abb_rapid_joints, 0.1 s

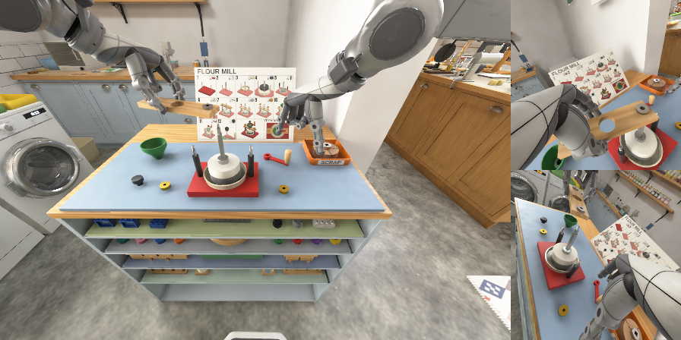R joints 111 72 -79 114 -77 62 -148, 497 -90 184, 0 0 -100, 79 62 0, 73, tips 9 -10 133, 16 112 134, 7 47 80, -11 44 71. L joints 134 90 -105 124 111 -50 53, 551 210 250, -5 -35 -94, -97 25 -4, 43, tips 14 -20 134, 26 -79 135, 7 -80 136, -11 -47 60. Torso joints 552. Camera 140 2 382, 77 1 -63, 2 -100 0
T_ROB_R: MoveAbsJ [111.3,72.2,-78.9,113.8,-77.2,62.2,-148.4], vmax, fine, tool0;
T_ROB_R: g_MoveTo 73.3;
T_ROB_R: Set_thumb [8.8,-10.0,133.1];
T_ROB_R: Set_index [16.2,112.0,134.2];
T_ROB_R: Set_middle [7.0,47.0,79.9];
T_ROB_R: Set_ring [-10.6,43.6,70.9];
T_ROB_L: MoveAbsJ [133.8,89.7,-104.6,124.2,111.1,-49.7,52.8], vmax, fine, tool0;
T_ROB_L: g_MoveTo 42.9;
T_ROB_L: Set_thumb [13.6,-20.3,133.8];
T_ROB_L: Set_index [25.7,-79.2,135.5];
T_ROB_L: Set_middle [7.1,-79.6,135.5];
T_ROB_L: Set_ring [-10.7,-47.1,60.1];
Set_torso [552.5];

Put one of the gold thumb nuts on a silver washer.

T_ROB_R: MoveAbsJ [111.3,72.2,-78.9,113.9,-77.2,62.1,-148.3], vmax, fine, tool0;
T_ROB_R: Set_thumb [9.3,-9.7,133.2];
T_ROB_R: Set_middle [7.0,46.9,79.3];
T_ROB_R: Set_ring [-10.6,44.0,70.1];
T_ROB_L: MoveAbsJ [136.9,87.5,-107.3,128.6,103.3,-48.6,67.4], vmax, fine, tool0;
T_ROB_L: g_MoveTo 28.4;
T_ROB_L: Set_thumb [14.6,-38.3,129.8];
T_ROB_L: Set_index [24.8,-70.6,133.8];
T_ROB_L: Set_middle [6.7,-71.6,133.5];
T_ROB_L: Set_ring [-10.7,-46.5,60.4];
